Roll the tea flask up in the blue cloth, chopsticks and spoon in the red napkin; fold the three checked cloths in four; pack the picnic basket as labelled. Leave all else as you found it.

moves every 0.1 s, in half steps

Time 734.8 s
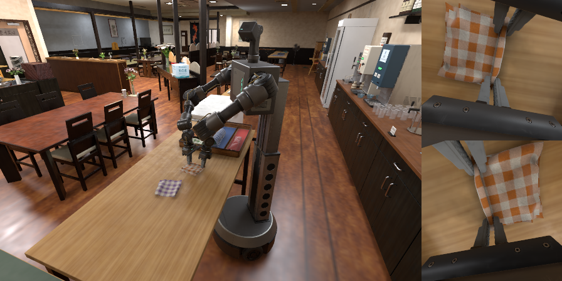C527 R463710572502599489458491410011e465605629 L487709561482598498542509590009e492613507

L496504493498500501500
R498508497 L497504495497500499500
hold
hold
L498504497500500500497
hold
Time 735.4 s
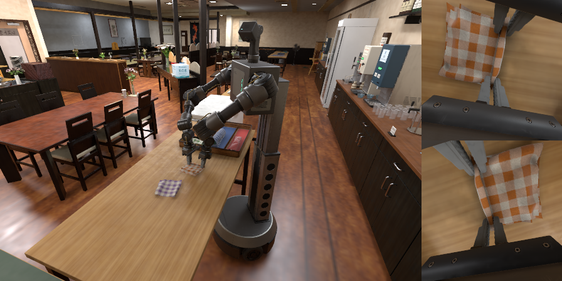C527 R463710571501599488458489410011e466605630 L487709561481598497542510590009e492613507

hold
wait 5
R499506498502500499500 L498502497502500499500
R499504498505500497500 L498502497506500498500
R498502501510500493500 L498500497509500496500
R498500501513500494500 L499498498511500495500
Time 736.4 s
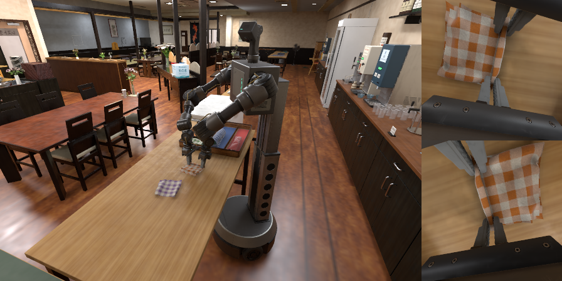C527 R463709571503600491458493409011e466605627 L487709560483598501542507591008e493612504

R500494500511500495500 L500494500511500495500
R500490500509500496500 L501488502509500496500
R497484499 L501484502
R497480499 L502482499
R497476499 L501478497
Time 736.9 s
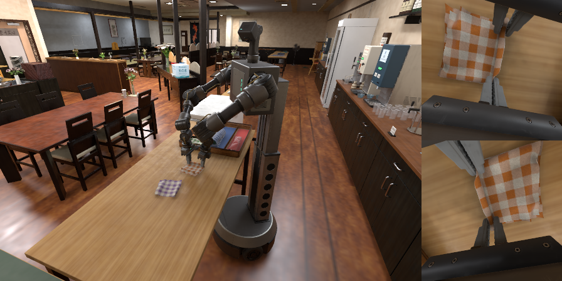C527 R463706571506600497458500409010e466603623 L487706560485599507542500591003e492611499

R497474495 L498474494
R496472493 L497470492
R494470492 L498470489e487476492
R494468492 L496468491
R494468492 L496470491
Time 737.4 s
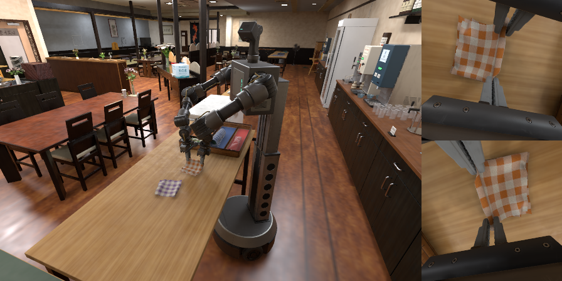C527 R462700569506600497458500409010e463598623 L486699559485599507542500591003e490605497

R496474493 L497474492
R497482495 L497482495
R498492497 L498490497
hold
hold
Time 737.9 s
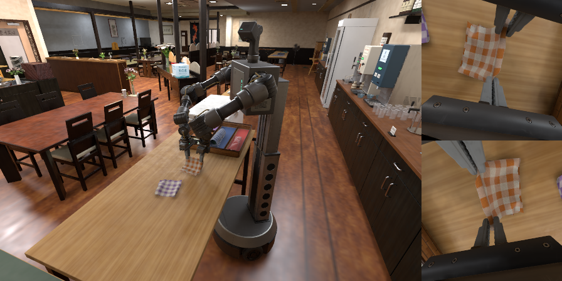C527 R462695568506600497458500409010e462596622 L485694557485599507542500591003e489603495

hold
R501504504 L504506502
R502510506 L505512504
R503518508 L504520507
R503524508 L504526507
R503526508 L503530508
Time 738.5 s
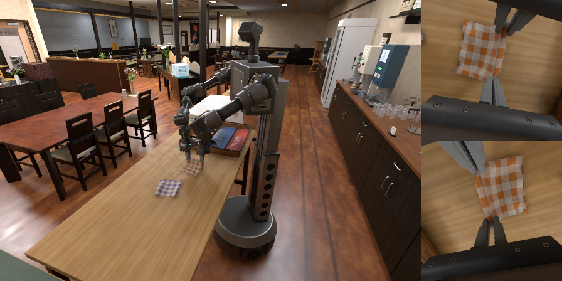C527 R462698569506600497458500409010e463598623 L486698558485599507542500591003e490605496

R503526508 L503528508
R504524507e506508498 L504526507
R504522507 L504522507
R503518505 L503520505
R502516506 L503518505
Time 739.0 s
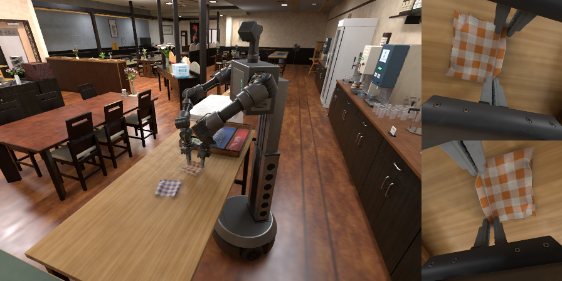C527 R463704571506600497458500409010e465601623 L486704560485599507542500591003e492610499

R501514504 L502514503
R501514504500500500508 L503512505
R501510504 L502510503
R501506504500500500514 L504508502
R502504506500500500505
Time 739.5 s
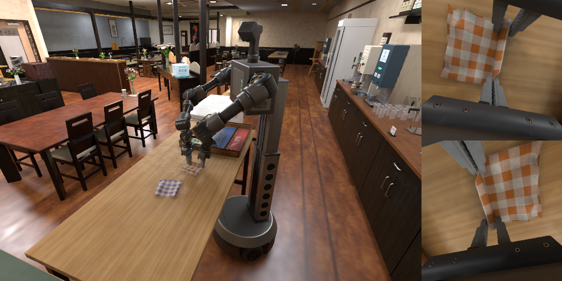C527 R463707572506600497458500409018e466603623 L487707561485599507542500591003e493611500

R504502507 L500504500
R504500507
R503500505500500500517
R503498505
R504498507
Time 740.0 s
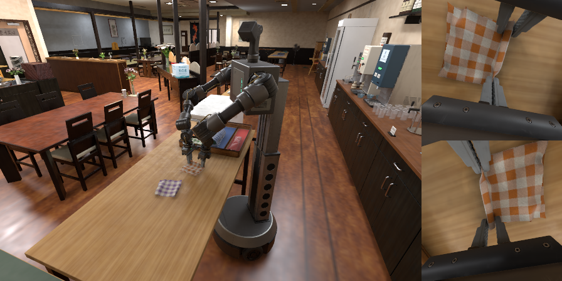C527 R464707574506600497458500409023e465603625 L487707561485599507542500591003e493612500

R503496505
R499492503
R498486501
R497482499
R499484498
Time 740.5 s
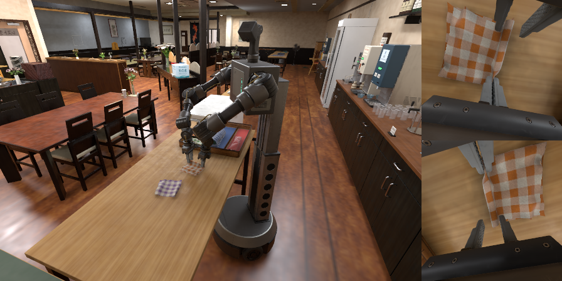C527 R464705574506600497458500409034e464601627 L487707561485599507542500591003e493612500

R501488497
hold
hold
hold
R499504498498500501497 L500500500
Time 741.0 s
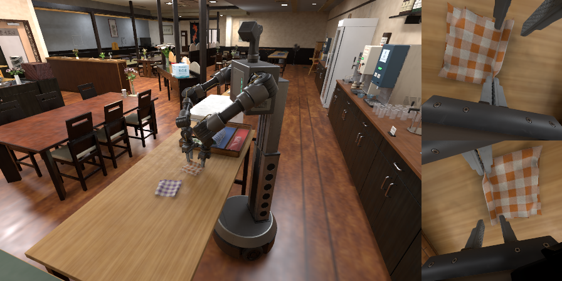C527 R464703574506600497458500409034e464601627 L487707561485599507542500591003e493612500

R498506497495500503494 L500498500
R499508496495500503500 L500496500
R499508496494502502494
R499508496494502502500 L500494500
R498506497491500504500 L500494500e492492503
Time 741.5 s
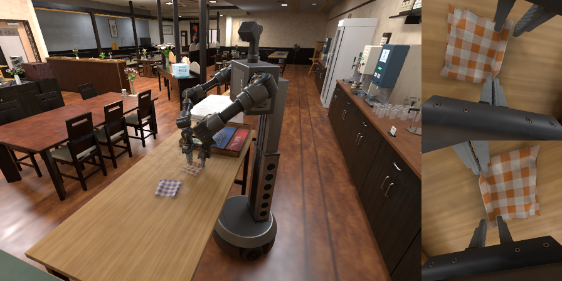C527 R464705573504600492458494410024e464602629 L487706561485599507542500591003e493611500

R498504497486498507500
R499504498479500512500
R500502500475500512500
R500500500472500512497
R500500500472500512507
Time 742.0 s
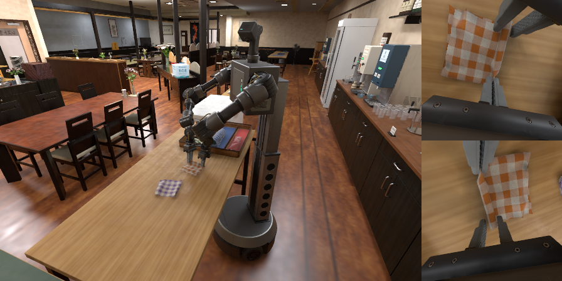C527 R464706572495596472460473413024e464605643 L487706561485599507542500591003e492610500

R500500500473500514500
R502500499473500514500
R502500499473500514497e515516555
R502500499472500512500e519518553
R500498500472500512506
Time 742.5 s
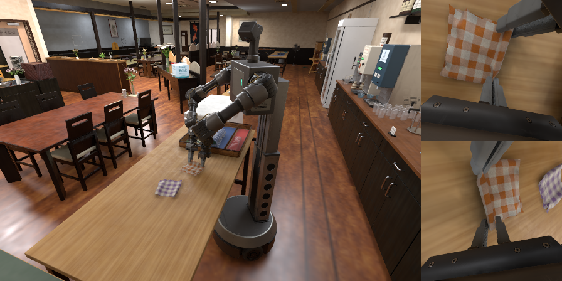C527 R464706572485586451464449422017e467610658 L487706561485599507542500591003e492610500

R500500500473500514500
R500500500475500512495
R502500499482500510500
R499498498491500504497
R500500500497500502500
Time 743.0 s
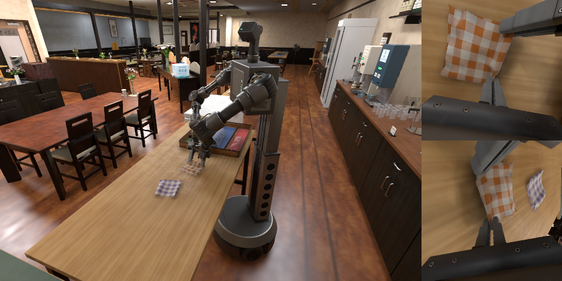C527 R464706572479576438468435431008e473615666 L487706561485599507542500591003e492610500

R500500500498500501497
R500500500498500501500
R500500500
R500500500498500501500
R500500500497500502500
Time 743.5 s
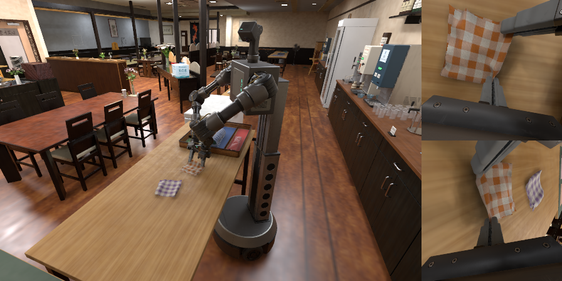C527 R464706572478575437469434432003e473615667 L487706561485599507542500591003e492610500

hold
hold
hold
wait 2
R501498497505500497500 L500494500498500501500
R499494496512500492500 L499490498496500501500
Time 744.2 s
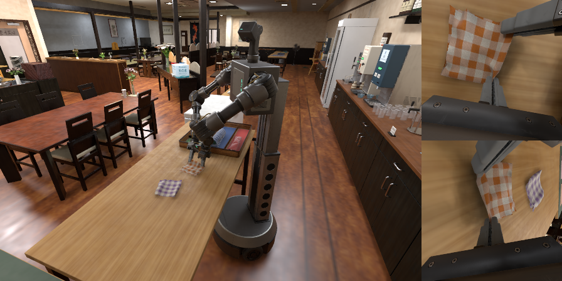C527 R464706572478575437469434432003e473615667 L487706561485599506542501591003e492610500

R498490494519500489500 L499486498494500502500
R497488495525500488500 L499486496492500503500
R498486497529500485500 L499484496491500504500
R498484497529500485500 L498482497491500504500
R498484497529498485500 L498482497489500502500
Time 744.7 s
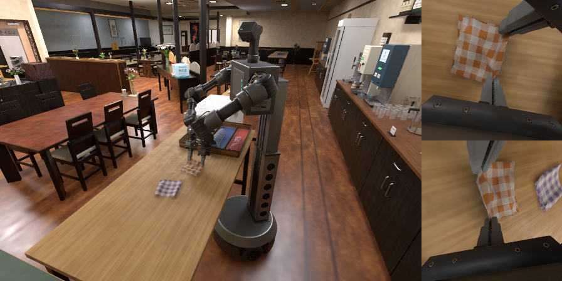C527 R463703571487588454462453420003e466608657 L487702560483598500542508591003e490608504

R498484497529498485500 L498484497489500502500
R496484498529500485500 L498484497491500504500
R498484497529500485500 L497482495491500504500
R498480494525500488500 L497478495e487480521
R497476492519500489500 L496476493496500501500e483470514
